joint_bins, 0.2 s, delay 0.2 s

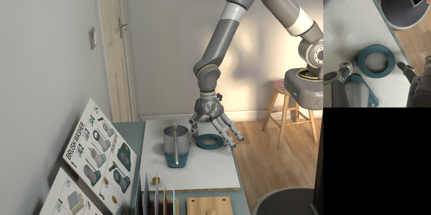R joints 0 34 20 114 -28 41 -118, 522 148 860, -2 1 -100, -76 65 2, 117, tips 0 -70 176, 30 124 157, 0 69 178, -30 125 157. Torso joints 755. Camera 715 1599 1668, -1 -91 -42, -100 4 -6

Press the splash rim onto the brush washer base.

128 128 128 128 128 128 128 144 128 137 128 128 123 133 128 113 128 128 123 132 128
